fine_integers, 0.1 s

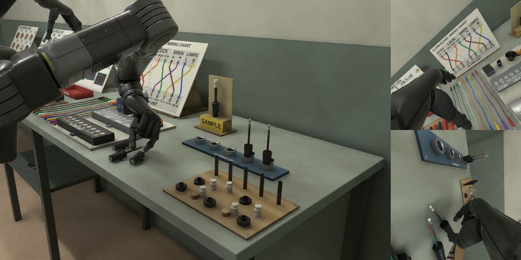R 395 -153 840, -54 -23 -81, 39 -92 0, 13, tips 15 27 124, 16 67 125, 7 44 74, -10 40 66, -21 39 59. L 439 362 1104, 0 0 -100, -100 0 0, 96, tips 15 12 123, 21 -106 124, 4 -106 125, -13 -107 122, -28 -104 102. Base. Camera -113 -926 1197, 64 70 -32, 74 -68 0
39453,-15340,84048,28222,5730,-9047,1340,1542,2686,12389,1565,6680,12470,657,4373,7384,-980,3988,6552,-2136,3906,5904,43876,36215,110409,22204,-22200,-17,9600,1504,1197,12309,2111,-10566,12424,399,-10620,12530,-1255,-10690,12154,-2814,-10437,10222,0,0,0

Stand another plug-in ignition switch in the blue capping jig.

39458,-15144,82532,27989,6400,-8917,1834,1459,2339,12434,1483,6999,12530,648,4387,7405,-965,4001,6579,-2154,3910,5911,43850,36216,110395,22206,-22201,-31,9600,1504,1197,12309,2111,-10565,12424,399,-10619,12530,-1256,-10690,12154,-2815,-10437,10222,2,5,3
